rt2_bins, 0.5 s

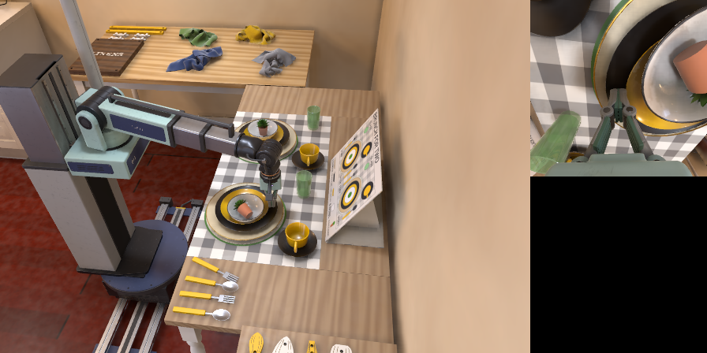R 676 -154 51, 0 0 -100, -99 -13 0, 0. Camera 855 -1214 1181, -13 72 -68, 99 14 -4

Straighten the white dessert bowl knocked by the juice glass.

0 144 111 169 122 150 146 255
